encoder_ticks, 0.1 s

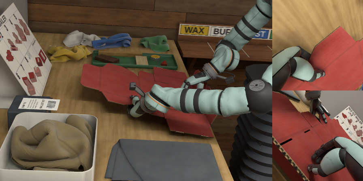R joints 35 20 -63 115 23 -103 97, 395 17 24, 19 4 -98, 96 21 19, 12, tips 13 25 104, 18 49 106, 4 49 105. L joints 48 40 -51 69 121 -42 109, 600 103 52, 27 -96 4, -26 -3 97, 0, tips 12 -35 104, 18 -44 105, 2 -44 105. Torso joints 260. Base. Camera 615 1386 645, -2 -92 -40, -100 -1 7
2442,2273,1328,3356,2308,875,3146,12,13,25,104,18,49,106,4,49,105,2593,2509,1468,2828,3422,1571,3288,0,12,-35,104,18,-44,105,2,-44,105,260,0,0,2048

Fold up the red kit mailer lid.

2442,2276,1322,3345,2299,892,3146,3,13,29,104,18,43,106,4,44,105,2577,2500,1489,2826,3416,1584,3237,0,16,-63,88,16,-31,99,5,-30,97,260,0,0,2048
